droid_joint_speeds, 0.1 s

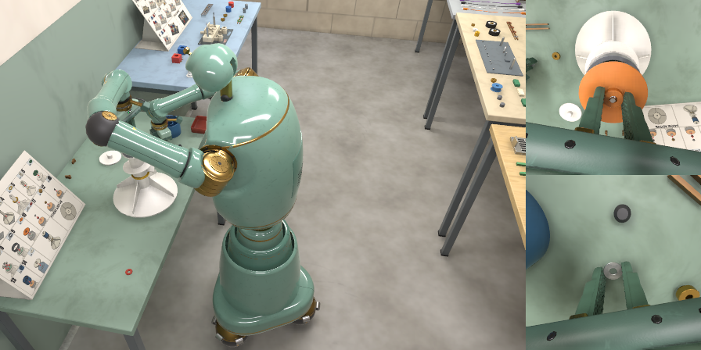R joints 57 49 -64 98 93 -102 29, 488 -286 732, 0 0 -100, -71 70 0, 22. L joints 131 11 -106 94 148 -96 91, 462 3 1032, 0 0 -100, 25 97 0, 23. Torso joints 250. Base. Camera -220 1119 1992, 13 -72 -69, -98 -19 0

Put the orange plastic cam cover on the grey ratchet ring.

[0.00, 0.00, 0.00, 0.00, 0.00, 0.00, 0.00, 0.85, -0.04, 0.00, -0.01, 0.02, -0.06, 0.04, 0.00, 0.84, 0.000, 0.000, 0.000, 0.00]
